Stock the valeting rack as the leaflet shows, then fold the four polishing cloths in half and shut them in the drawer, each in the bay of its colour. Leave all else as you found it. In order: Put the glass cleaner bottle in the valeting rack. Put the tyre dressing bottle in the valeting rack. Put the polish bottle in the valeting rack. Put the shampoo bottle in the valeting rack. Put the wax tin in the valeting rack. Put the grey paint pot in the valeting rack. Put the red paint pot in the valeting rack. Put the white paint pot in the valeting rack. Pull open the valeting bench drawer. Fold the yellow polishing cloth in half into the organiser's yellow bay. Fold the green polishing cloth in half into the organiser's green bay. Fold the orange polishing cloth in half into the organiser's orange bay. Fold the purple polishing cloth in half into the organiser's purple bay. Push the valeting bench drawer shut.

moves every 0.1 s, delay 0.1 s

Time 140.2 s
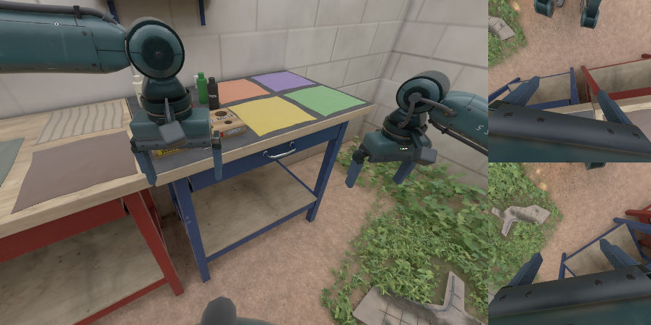C539 R577589338500600501401500488110e622551281 L473569320500600501401500489110e407507285 E494539

hold
E507490
E523464
E545432
E561407
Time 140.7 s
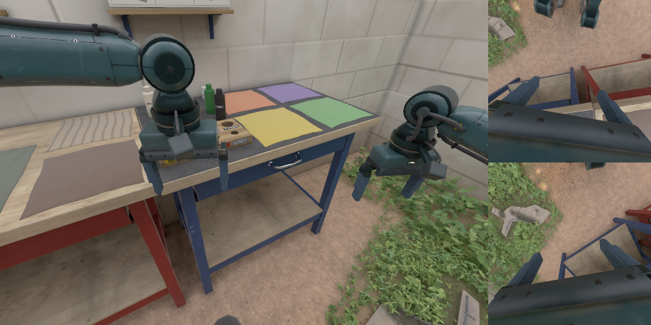C535 R583590333500600501400500493110e625553274 L477571321500600501400500494110e410509289 E497534

E566400
E556415
E535446
hold
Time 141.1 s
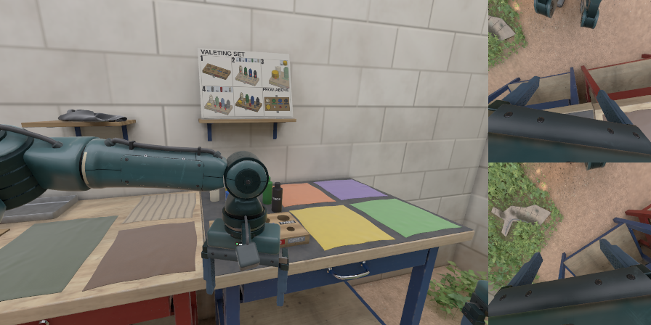C512 R607600308501600501402500519110e633563240 L502580323500600501402500520110e429518310 E512512

hold
hold
hold
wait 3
R500496500e500496500 L500496500e500496500
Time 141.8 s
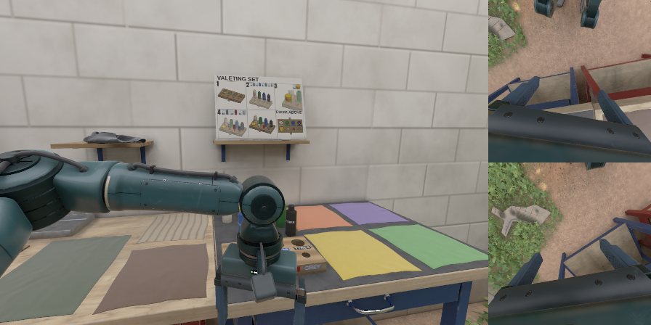C509 R610601305501600501403500522110e633564236 L506581323500600501403500523110e432520312 E514509

R500491500e500491500 L500491500e500491500
R500484500e500484500 L500484500e500484500
R500480500e500480500 L500480500e500480500
R500475500e500478501 L500475500e500477499
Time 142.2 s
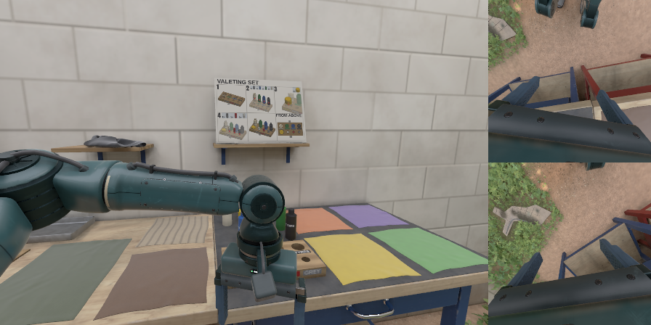C509 R610601305501600501403500522110e633564236 L506581323500600501403500523110e432520312 E514509

R500474500e500478501 L500474500e500478499
R500476500e500479501 L500476500e500479500
R500480500e500479500 L500479500e500479500
R500480500e500479500 L500480500e500479500
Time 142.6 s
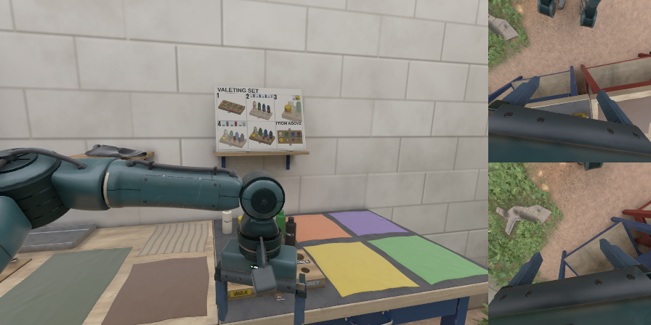C509 R610599305501600501403500522110e633565236 L506579323500600501403500523110e432520312 E514509

R500479500e500479500 L500480500e500479500
R500481500e500480500 L500481500e500480501
R500479500e500479500 L500479500e500479500
R500478500e500479500 L500478500e500479500
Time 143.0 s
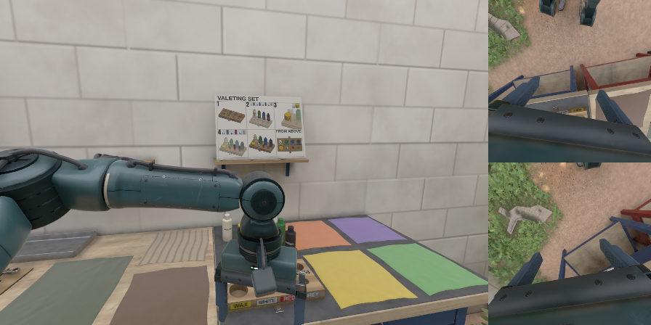C509 R610600305501600501403500522110e633565236 L506580323500600501403500523110e432520312 E514509

R500479500e500479500 L500479500e500479500
R500480500e500479500 L500480500e500479500
R500480500e500479500 L500481500e500480500
R500480500e500480500 L500480500e500480500
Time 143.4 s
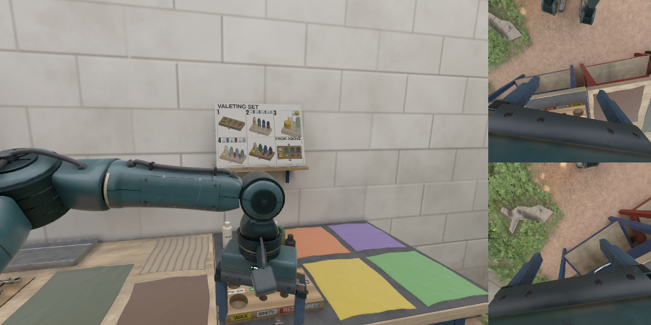C509 R610599305501600501403500522110e633563236 L506580323500600501403500523110e432519312 E514509

R500481500e500480500 L500480500e500480500
R500483500e500480500 L500482500e500480501
R500487500e500482499 L500488500e500483501
L500495500e500491501
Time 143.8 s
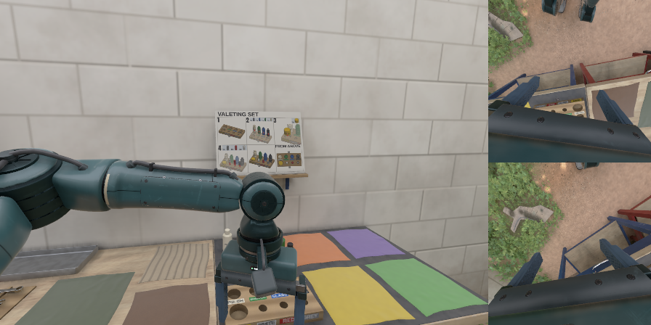C509 R610600305501600501403500522110e633565236 L506581323500600501403500523110e432520312 E514509

hold
L500499500
hold
R500498500
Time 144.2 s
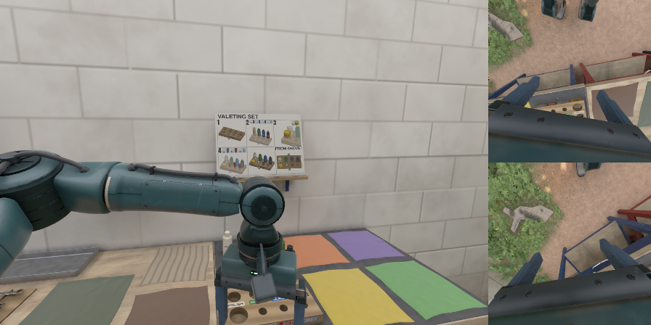C509 R610602305501600501403500522110e633564236 L506582323500600501403500523110e432520312 E514509

hold
L492500500
L481500499
L468499497
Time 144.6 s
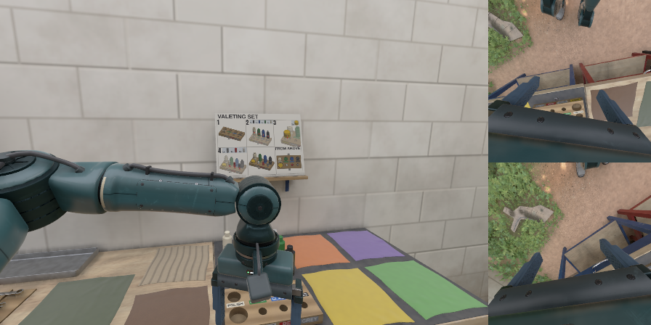C509 R610601305500600501403500522110e633564236 L503582323500600501403500523110e431520312 E514509

L460499497
L456498497
L454497497e458506482
L454497498e458507479
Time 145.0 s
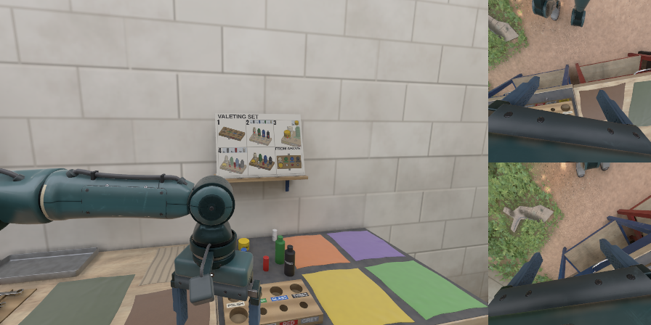C509 R610601305500600501403500522110e633564236 L486581322501600501403500523110e415523308 E514509

L453500500e460512478
L454500501
L456499500
L455499498
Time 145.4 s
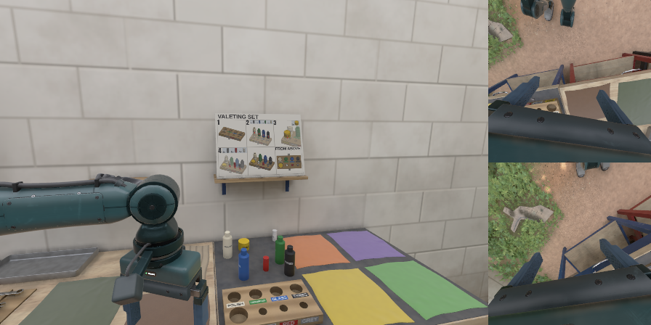C509 R610601305500600501403500522110e633564235 L466581321501600501403501523110e397528298 E514509

L454500497
L453500497
L454499496
L462498497
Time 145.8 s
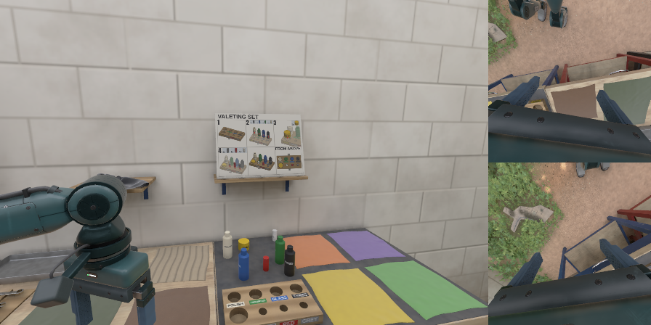C509 R610601305500600501403500522110e633564236 L447581320501600501403501523110e383537286 E514509

L472497499
L484498500
L494499500
hold
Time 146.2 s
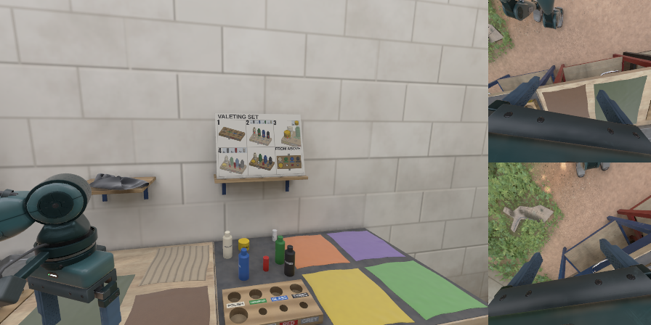C509 R610601305501600501403500522110e633564236 L436580319501600501403500523110e377544277 E514509

hold
hold
E496513
E488539
E477569
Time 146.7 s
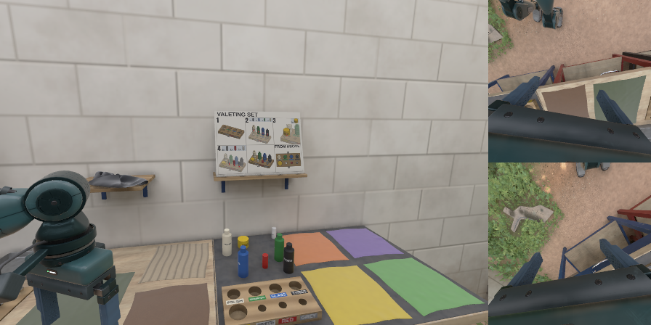C510 R610601305501600501402500522110e633563237 L435579319500600501403500522110e377544276 E514510

E471588
E471587
E479564
hold
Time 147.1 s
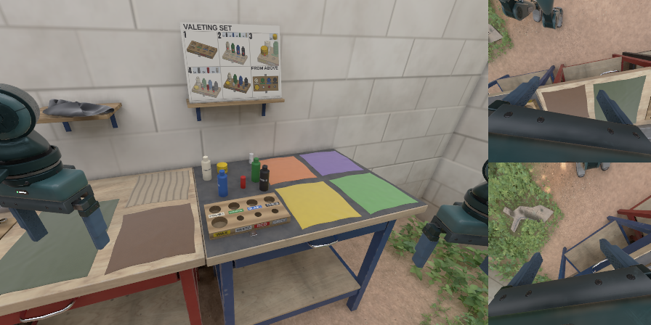C530 R600592317500600501401500510110e631555252 L425571311500600501401500511110e372535262 E507530

hold
hold
hold
hold
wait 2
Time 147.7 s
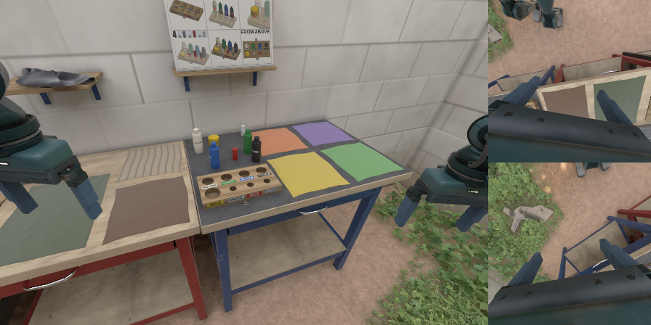C535 R597590320500600501400500508110e630553255 L423569309500600501400500509110e371533259 E506534

E500512
E500538
E500571
E500598
E500608
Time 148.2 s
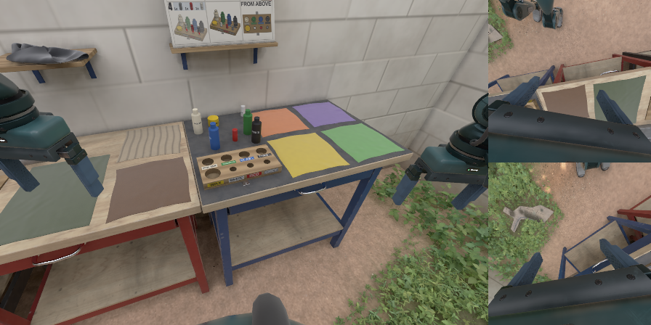C542 R597587321500600501400500508110e630550256 L423566310500600501400500509110e371530260 E506542

E500598
E500568
hold
hold
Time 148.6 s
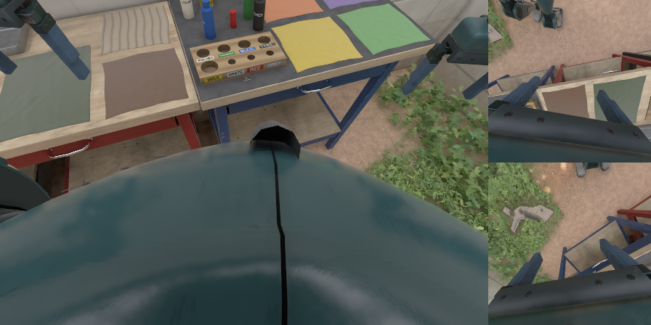C566 R597579327500600501400500508110e630542262 L423558316500600501400500509110e371522266 E506566

hold
hold
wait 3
E498488
E493462
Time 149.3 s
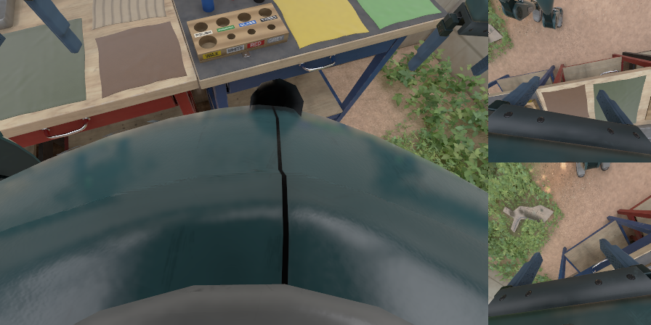C569 R597578328500600501400500508110e630541263 L423557317500600501400500509110e371521267 E506569

E486430
E482407
E481402
E484419
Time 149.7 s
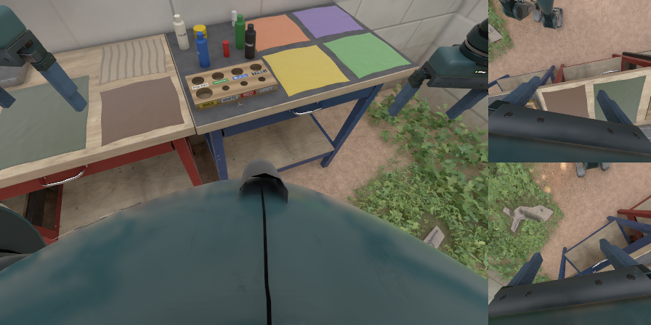C556 R593582328500600501400500503110e629545265 L419561309500600501400500504110e370526257 E503555

E490450
hold
hold
hold
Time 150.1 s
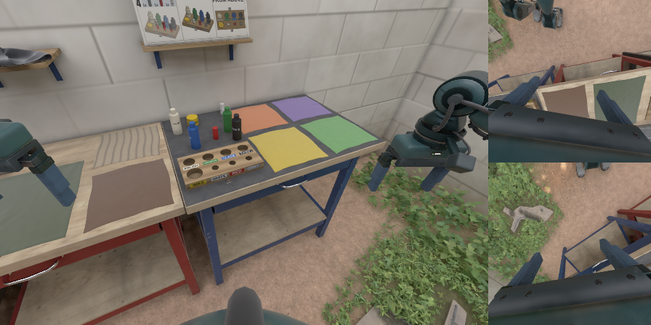C540 R588588330500600501400500498110e627551269 L415567301500600501400500499110e368531246 E500540

hold
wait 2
B501499501
B505496505
B513491513
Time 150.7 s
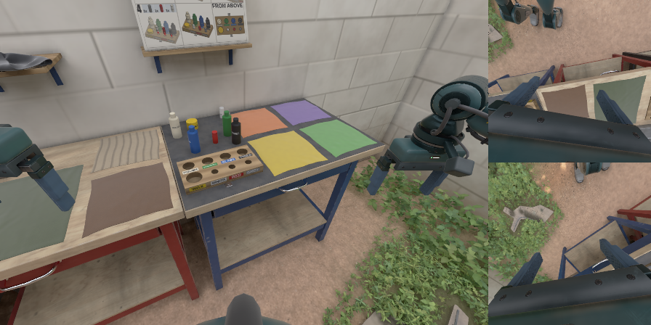C539 R587588330500600501400500498110e627551269 L415567301500600501400500498110e369532247 E500539

B522485521
B529480528
B536475534
B541471540
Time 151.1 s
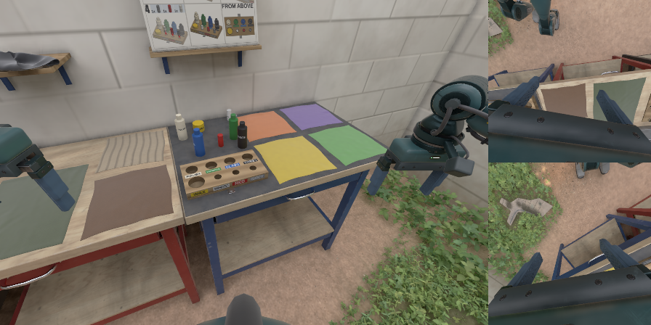C539 R587588330500600501400500498110e626551266 L415567301500600501400500498110e367532246 E500539

B546469545
B549467547
B550467548
B550467548
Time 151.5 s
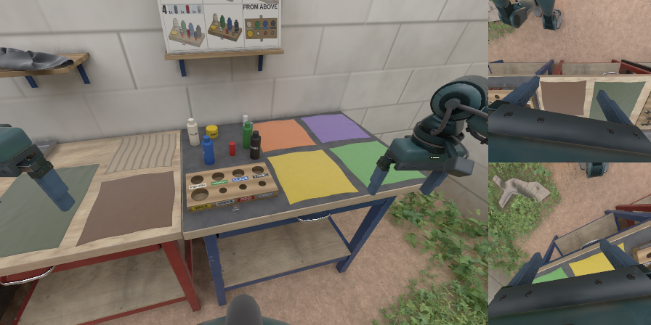C539 R587588330500600501400500498110e626551264 L415567301500600501400500498110e367532246 E500539

B548468547
B545469544
B540472540
B534476534
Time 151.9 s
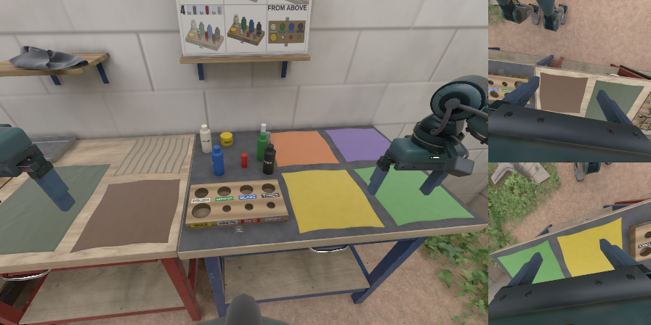C539 R587589330500600501400500498110e626551269 L415567301500600501400500498110e368532246 E500539

B528481528
B521486520
B513491512
hold
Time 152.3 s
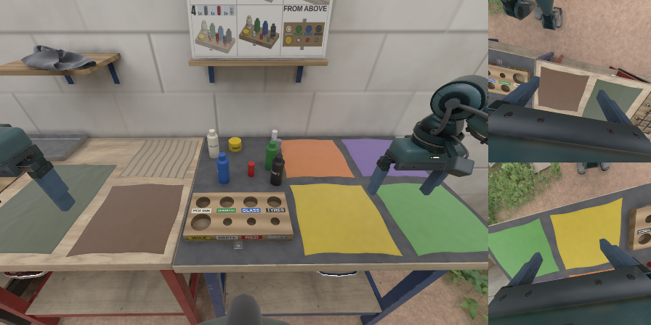C539 R587589330500600501400500498110e627551269 L415567301500600501400500498110e368532246 E500539

hold
hold
hold
hold
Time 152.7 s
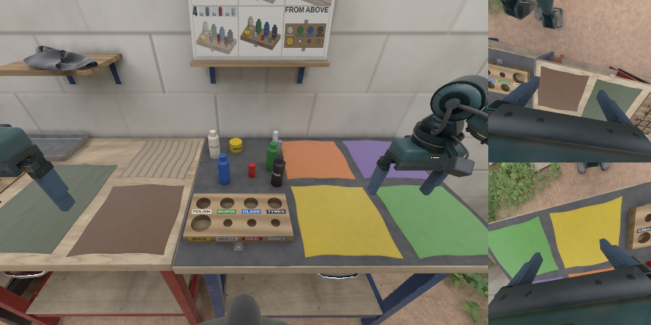C539 R587588330500600501400500498110e627551269 L415567301500600501400500498110e369532246 E500539

hold
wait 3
B501500500
B502500500
B503500500
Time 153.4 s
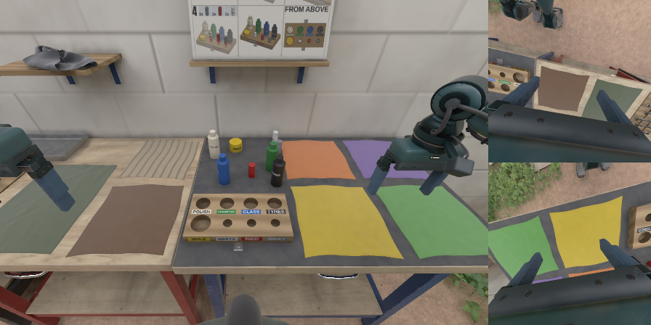C539 R587589330500600501400500498110e627551269 L415567301500600501400500498110e368532246 E500539

B503500500
B504500500
B505500500
B506500500
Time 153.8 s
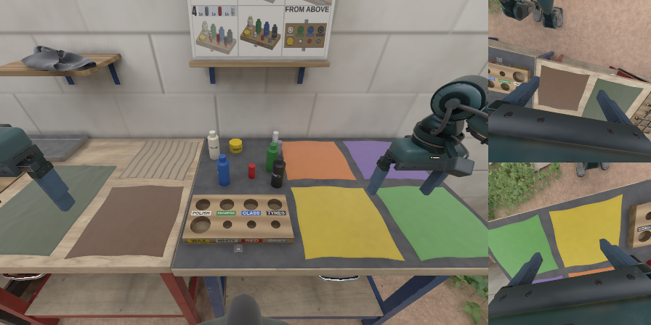C539 R587589330500600501400500498110e627551269 L415567301500600501400500498110e368532246 E500539

B507500500
B507500500
B508500500
B509500500
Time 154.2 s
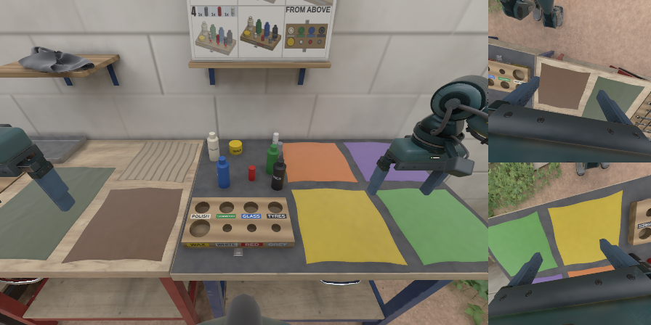C539 R587589330500600501400500498110e627551269 L415567301500600501400500498110e368532246 E500539

B509500500
B509500500
B510500500
B511500500
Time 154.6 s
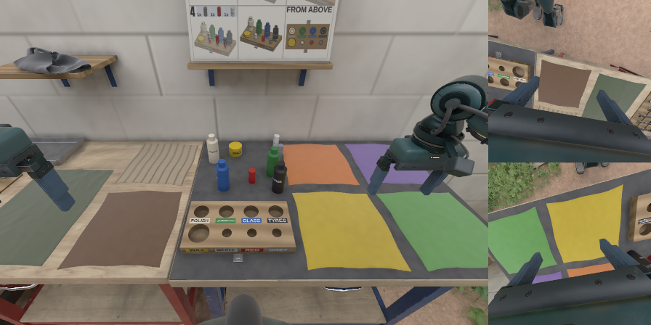C539 R587589330500600501400500498110e627551269 L415567301500600501400500498110e368532246 E500539

B511500500
B511500500
B511500500
B511500500
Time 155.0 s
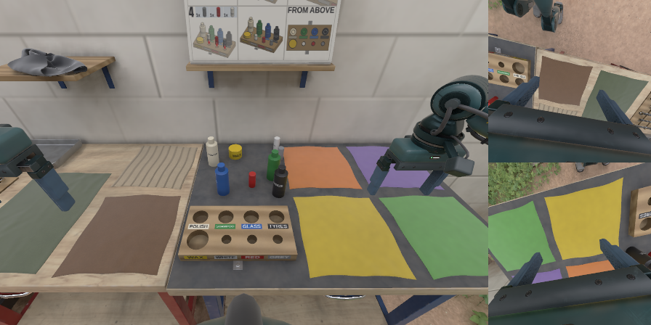C539 R587589330500600501400500498110e627551269 L415567301500600501400500498110e368532246 E500539

B511500500
B510500500
B510500500
B510500500
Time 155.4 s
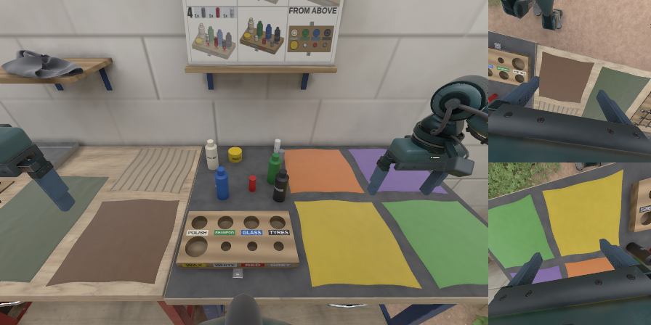C539 R587589330500600501400500498110e627551269 L415567301500600501400500498110e368532246 E500539

B510500500
B509500500
B508500500
B508500500
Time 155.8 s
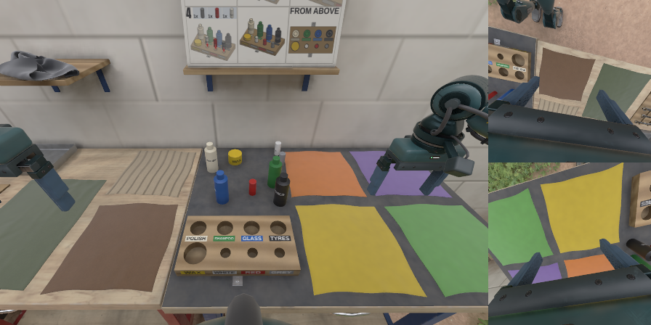C539 R587589330500600501400500498110e627551269 L415567301500600501400500498110e368532246 E500539

B507500500
B506500500
B506500500
B505500500
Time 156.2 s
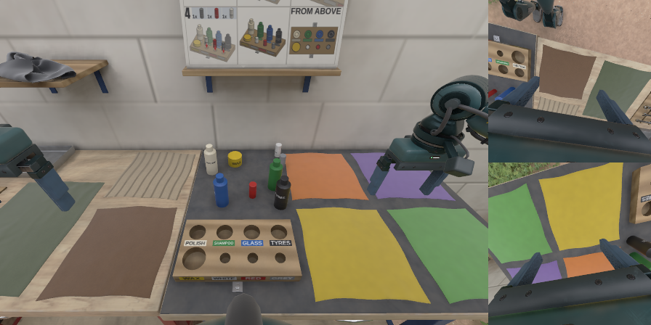C539 R587589330500600501400500498110e627551269 L415567301500600501400500498110e368532246 E500539

B504500500
B503500500
hold
hold
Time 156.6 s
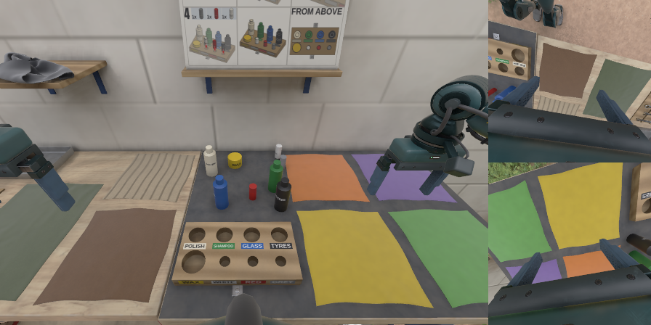C539 R587589330500600501400500498110e627551269 L415567301500600501400500498110e368532246 E500539

hold
hold
hold
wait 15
R494501501501499500463 L509504505501501500463
